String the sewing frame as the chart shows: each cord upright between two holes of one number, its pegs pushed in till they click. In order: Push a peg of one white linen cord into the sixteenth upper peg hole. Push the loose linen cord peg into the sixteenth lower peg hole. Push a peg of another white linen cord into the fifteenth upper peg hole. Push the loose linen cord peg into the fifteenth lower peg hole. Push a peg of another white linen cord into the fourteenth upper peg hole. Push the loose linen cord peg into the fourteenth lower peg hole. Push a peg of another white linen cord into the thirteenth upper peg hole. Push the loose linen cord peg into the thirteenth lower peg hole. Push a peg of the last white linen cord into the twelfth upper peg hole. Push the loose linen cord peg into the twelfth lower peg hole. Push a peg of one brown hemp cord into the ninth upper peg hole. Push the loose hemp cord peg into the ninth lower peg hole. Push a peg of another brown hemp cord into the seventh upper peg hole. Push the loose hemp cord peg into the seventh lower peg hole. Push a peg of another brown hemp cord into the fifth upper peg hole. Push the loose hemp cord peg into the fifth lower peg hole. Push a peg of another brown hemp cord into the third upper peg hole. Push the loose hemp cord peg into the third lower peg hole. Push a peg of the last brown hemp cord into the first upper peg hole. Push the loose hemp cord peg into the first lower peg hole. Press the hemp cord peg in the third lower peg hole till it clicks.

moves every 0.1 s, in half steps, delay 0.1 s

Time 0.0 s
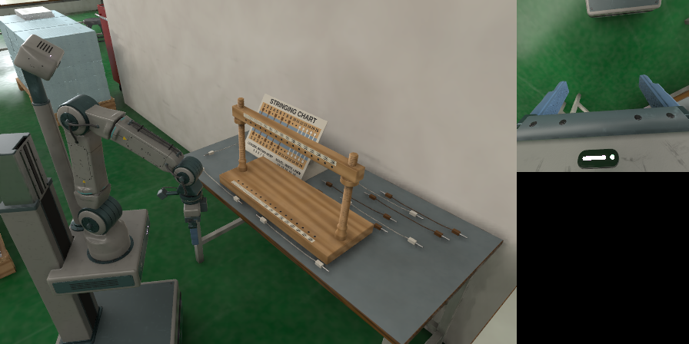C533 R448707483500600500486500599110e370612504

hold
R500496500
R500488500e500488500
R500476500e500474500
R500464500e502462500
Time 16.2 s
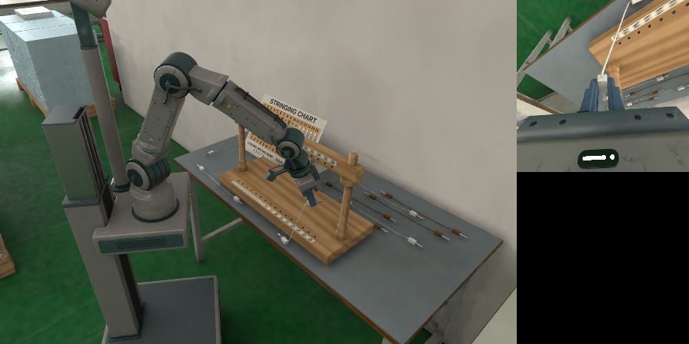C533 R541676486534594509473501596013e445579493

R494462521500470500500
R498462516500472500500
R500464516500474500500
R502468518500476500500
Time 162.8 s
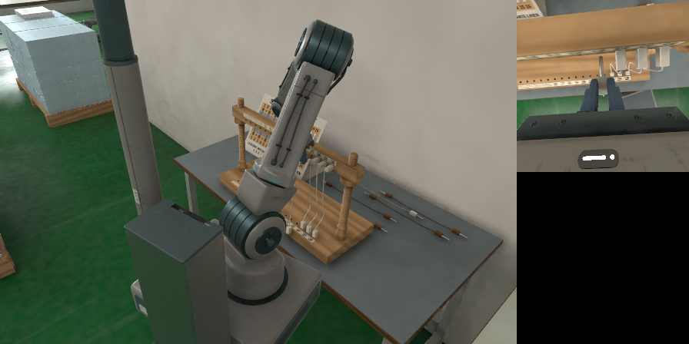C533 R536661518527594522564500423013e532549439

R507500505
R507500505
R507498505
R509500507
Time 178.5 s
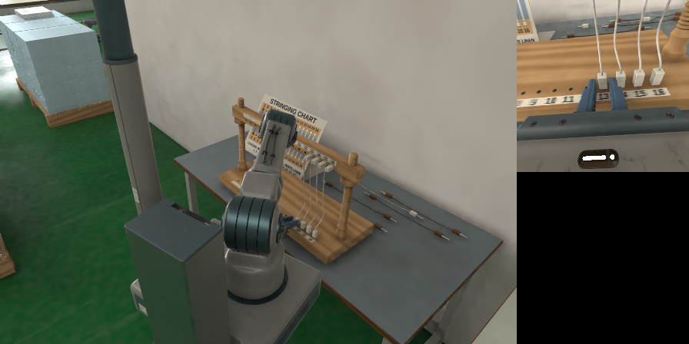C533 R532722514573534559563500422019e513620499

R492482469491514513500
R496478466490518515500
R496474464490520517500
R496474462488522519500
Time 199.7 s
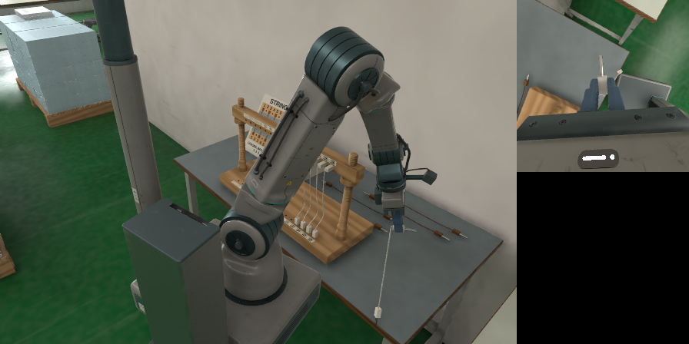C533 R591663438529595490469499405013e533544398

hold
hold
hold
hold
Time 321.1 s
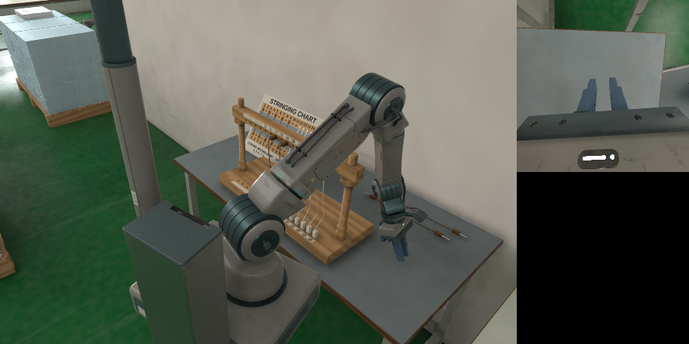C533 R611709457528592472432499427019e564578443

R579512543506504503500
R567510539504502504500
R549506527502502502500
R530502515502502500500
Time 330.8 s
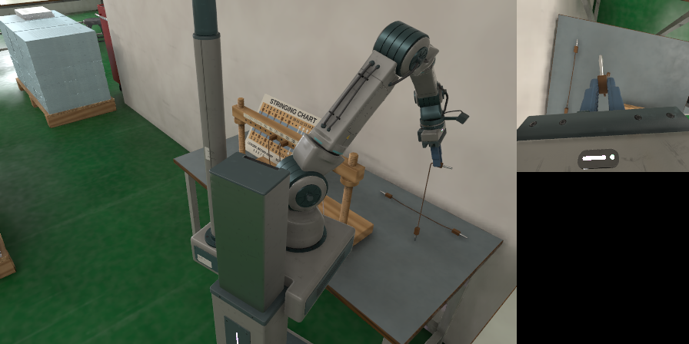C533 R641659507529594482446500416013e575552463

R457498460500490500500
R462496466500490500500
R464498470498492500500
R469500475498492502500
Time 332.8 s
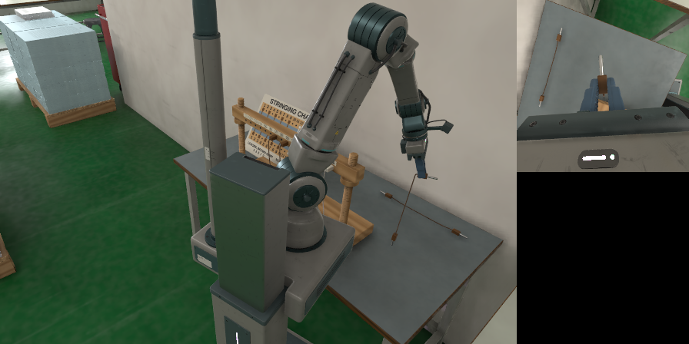C533 R626659493532594485458500409013e561544456

hold
R502498504 B498500500
R505498506 B497500500
R505500508 B495500500
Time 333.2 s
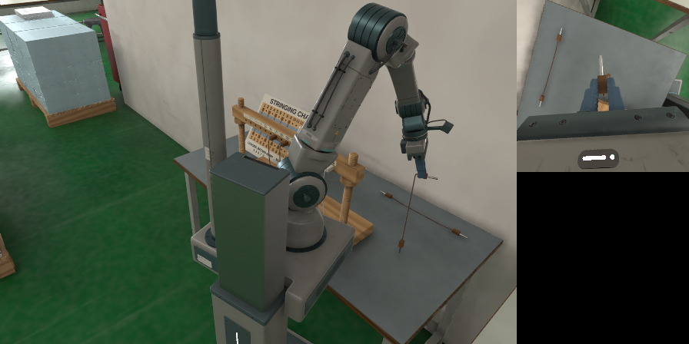C533 R626659494532594485458500409013e561544456

R505502508 B494500500
R507500511 B493500500
R510498513 B492500500
R512500515 B491500500
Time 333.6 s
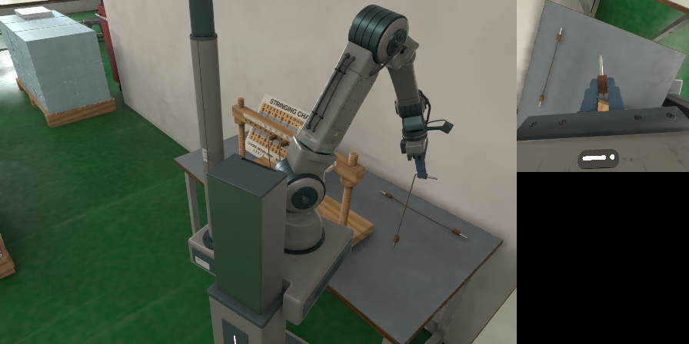C533 R626659494532594485458500409013e562545455

R512500517 B490500500
R514500519 B489500500
R514500521 B488500500
R514500521 B487500500
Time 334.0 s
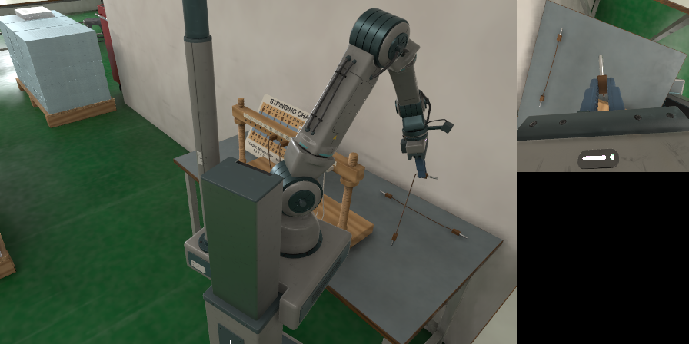C533 R626659494531594485458500409013e562547453

R517498522 B486500500
R517500522 B485500500
R519500524 B484500500
R519500526 B484500500
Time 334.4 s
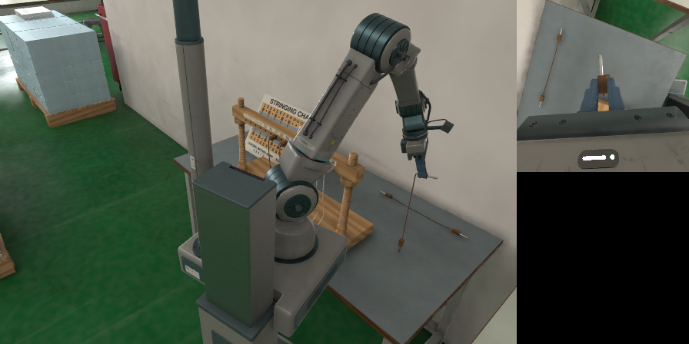C533 R626659494531594485458500409013e562548451

R519500526 B484500500
R519500526 B483500500
R521500528 B482500500
R519498528 B482500500
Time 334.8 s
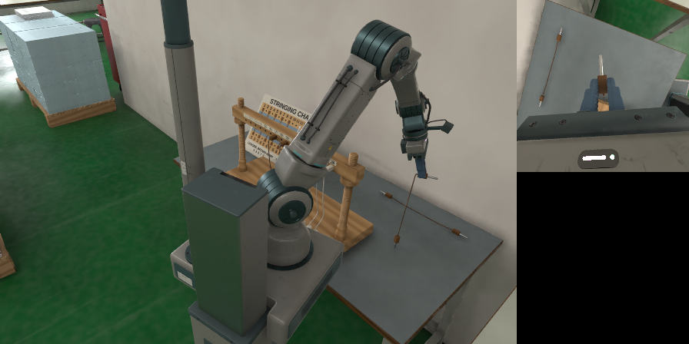C533 R626659494531594485458500409013e562552447

R519500528e523518509 B483500500
R521500530 B483500500
R521500528 B483500500
R519498528 B482500500
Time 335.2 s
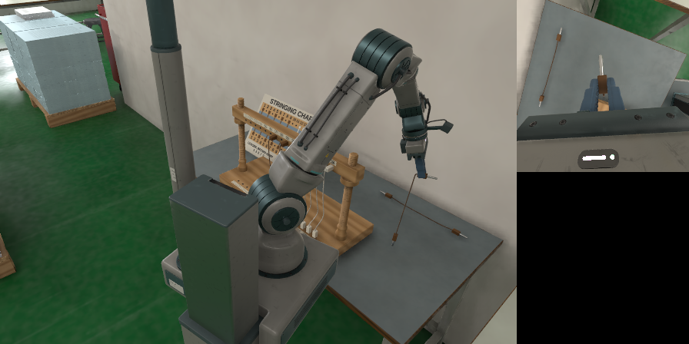C533 R626659494531594485458500409013e562555444

R519500528 B482500500
R521500528 B483500500
R521500526 B484500500
R519500524 B485500500
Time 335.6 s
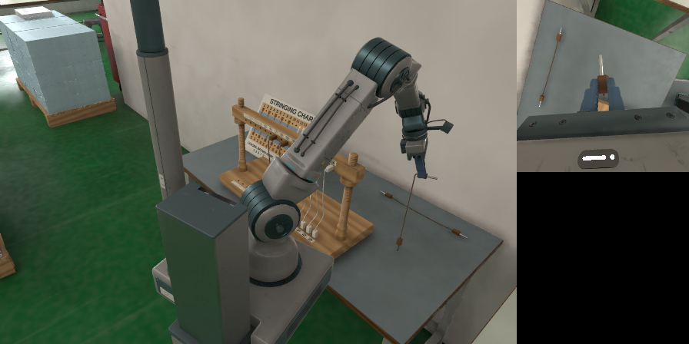C533 R626659494531594485458500409013e562559442

R517500524 B485500500
R517500522 B485500500
R515500523 B486500500
R514498521 B487500499
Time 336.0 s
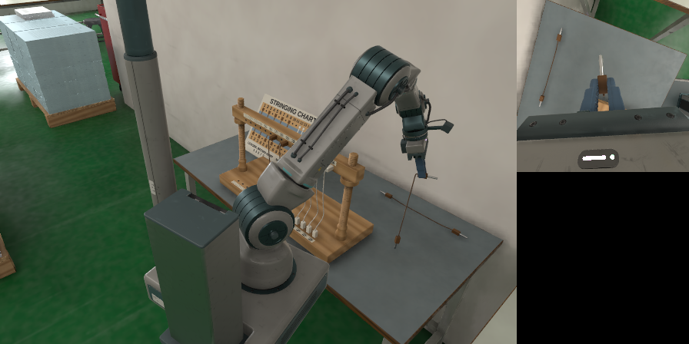C533 R626659493531594485458500409013e561563439

R514500519 B488500499
R514500519 B489500500
R512500517 B490500500
R510500515 B491500500
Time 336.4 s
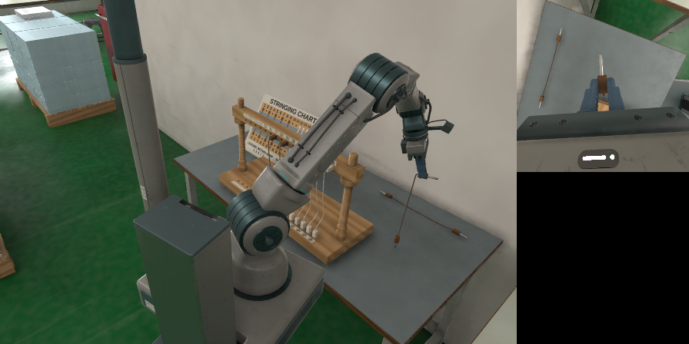C533 R626659493531594485458500409013e560566438

R507500511 B493500500
R507500509 B494500500
R507500509 B495500500
R505500506 B496500500
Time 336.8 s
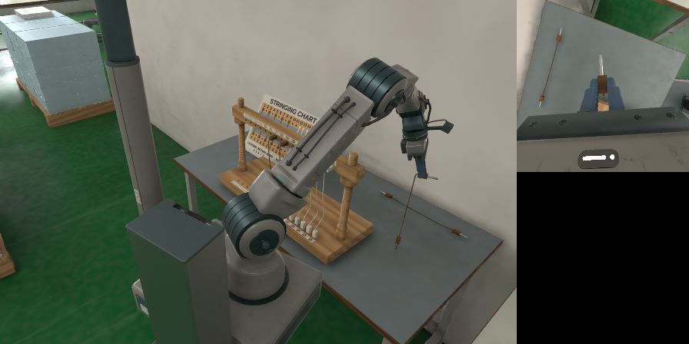C533 R626659493532594485457500409013e559567437

R502500504 B497500500
hold
hold
hold
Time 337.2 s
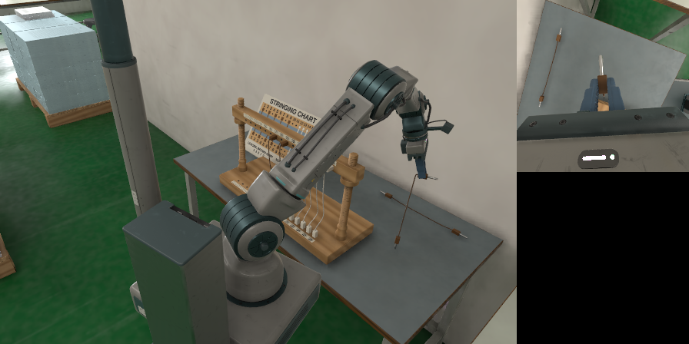C533 R626659493532594485458500409013e559568437

hold
hold
hold
hold
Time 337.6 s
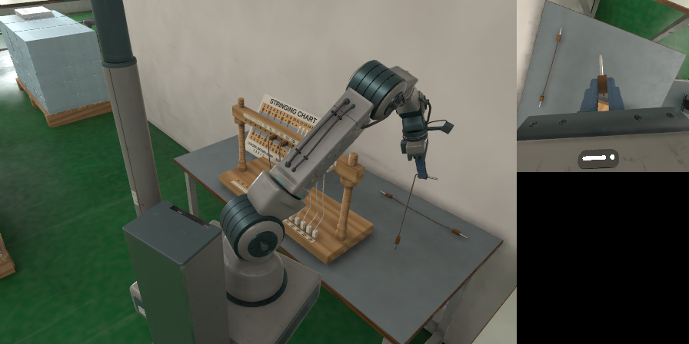C533 R626659493532594485458500409013e559568437

hold
hold
hold
hold
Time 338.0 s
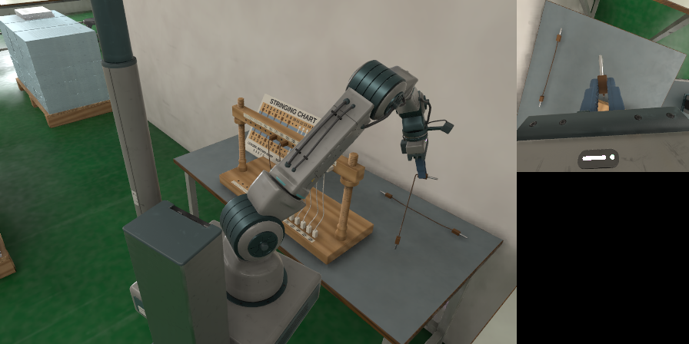C533 R626659493532594485458500409013e559568437

hold
R498500498
R494500497
R489500491500498500500
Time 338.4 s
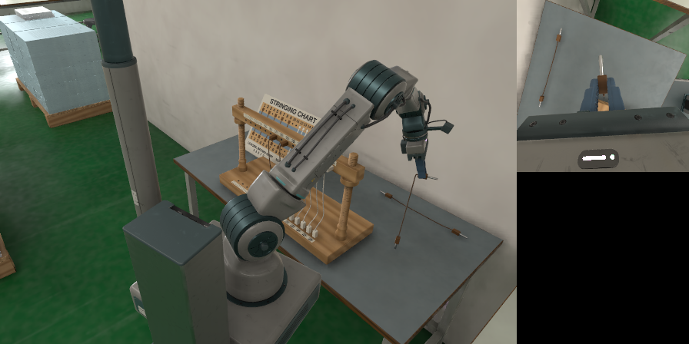C533 R626659493532594485458500409013e559568437

R483500488500496500500
R476500481500494500500
R471498475500494500500
R464498470500494500500
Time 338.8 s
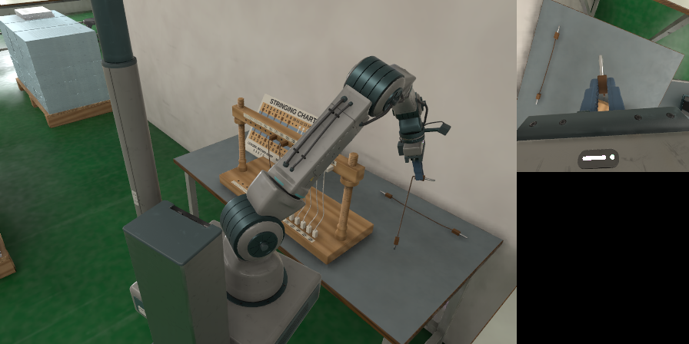C533 R622659491532594486460500408013e557565435

R460498464500494502500
R455500459500492502500
R451500455500490500500
R442502448498488500500
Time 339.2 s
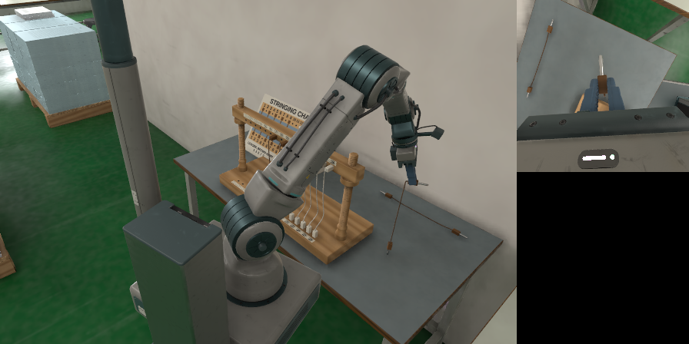C533 R614659483532594488464500407013e551558429

R437502445498488500500
R433502445500488502500
R432502447500488502500
R428500452500488502500
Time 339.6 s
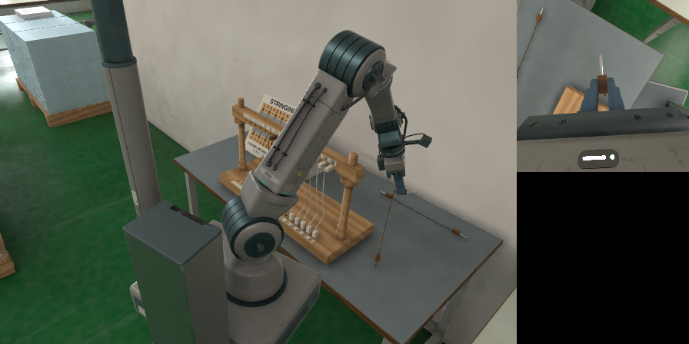C533 R600659471534594491474500403013e538547421

R427498456500486500500
R427498462500484500500
R428498470498484502500
R430500484498484502500
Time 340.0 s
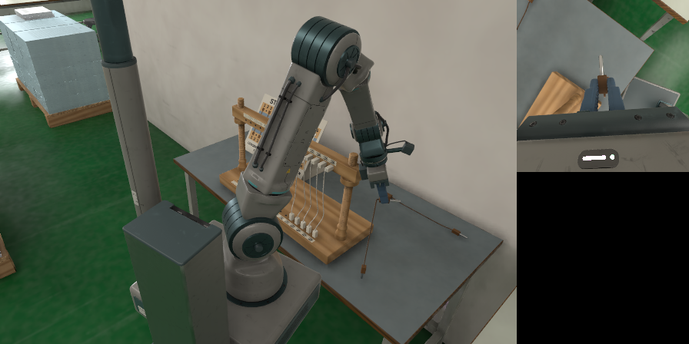C533 R586659462535594495483501401013e527542417

R431502496500484500500
R432502506500482500500
R433500516500480502500
R434502525500480502500
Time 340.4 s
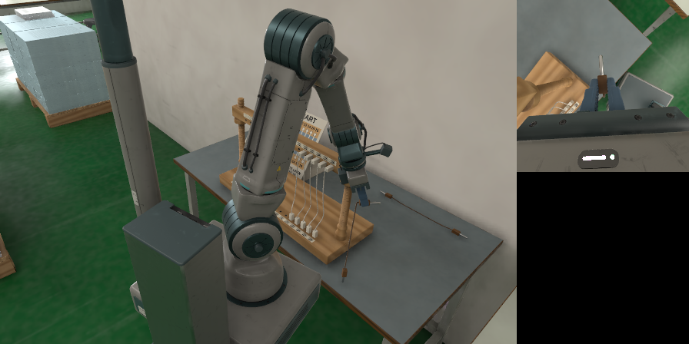C533 R570659461535594499497500400013e513538414

R436502535500480500500
R437500547500482500500
R438498557500482500500
R441498563500482502500
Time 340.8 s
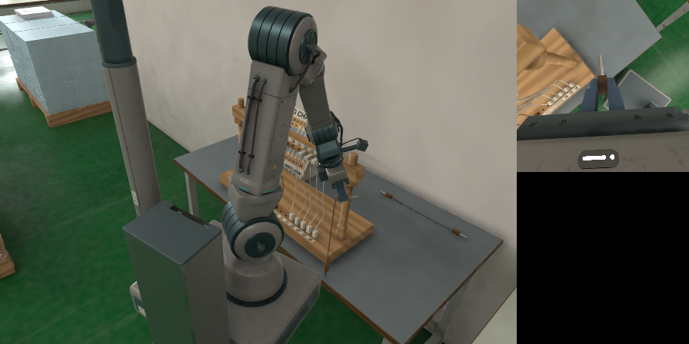C533 R558659468535594503509500400013e510538415

R443500565500482502500
R445500567500484500500
R447500568500484500500e527510527
R445500570500486500500e532512533
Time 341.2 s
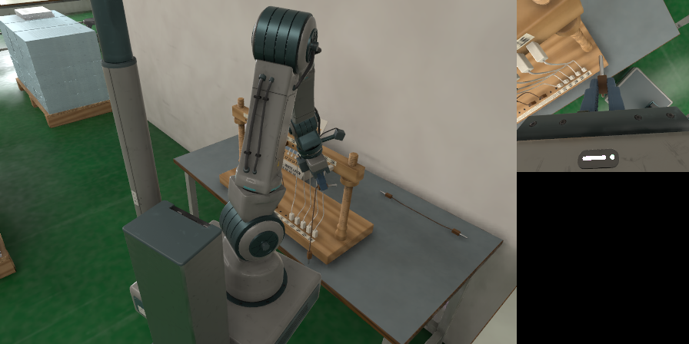C533 R544659483534594508523499403013e513539421

R447500570500488500500
R445500570500488500500
R445500570500488502500
R447500570502488502500
